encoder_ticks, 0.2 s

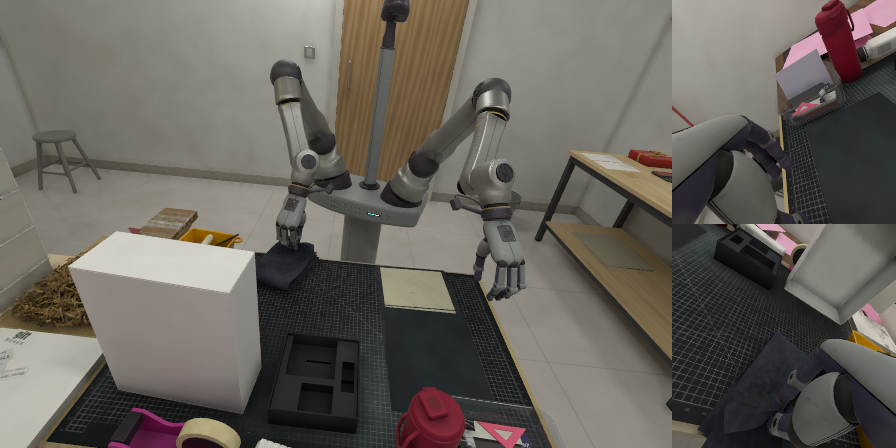R joints -16 40 126 -118 28 124, 515 -58 63, -9 0 -100, 100 3 -9, 1, tips 17 40 138, 23 58 139, 5 57 140, -12 53 134. L joints 18 25 106 -84 24 84, 571 477 161, 1 0 -100, -83 -56 -1, 50, tips 17 -18 137, 25 -84 138, 5 -85 138, -15 -86 134. Camera 1281 369 654, -81 -31 -50, -40 91 7
1861,2504,3482,708,2367,3455,1,17,40,138,23,58,139,5,57,140,-12,53,134,2252,2332,3255,1092,2319,3000,50,17,-18,137,25,-84,138,5,-85,138,-15,-86,134

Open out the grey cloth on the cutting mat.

1856,2475,3496,648,2393,3506,0,22,80,118,21,35,127,5,41,131,-12,53,134,2252,2332,3255,1092,2320,3000,50,17,-18,137,25,-85,138,5,-84,138,-15,-85,134
